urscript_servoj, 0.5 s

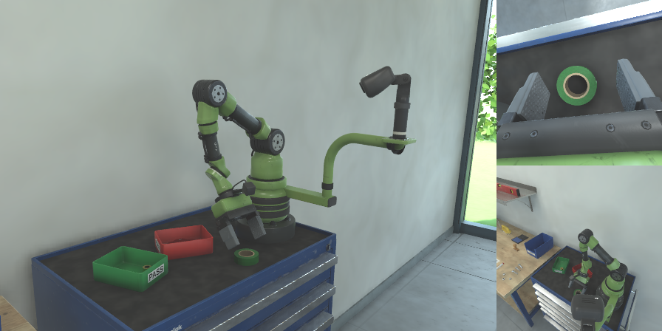R joints 1 52 142 98 44 -35, 195 99 68, 2 58 -81, 100 -3 0, 84. Camera 908 743 451, -73 -65 -21, -67 74 2
servoj([0.0218, 0.9161, 2.4764, 1.7118, 0.7717, -0.6154])
rq_move(27)

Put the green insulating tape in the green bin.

servoj([0.0344, 0.9361, 2.4754, 1.6317, 0.7590, -0.6507])
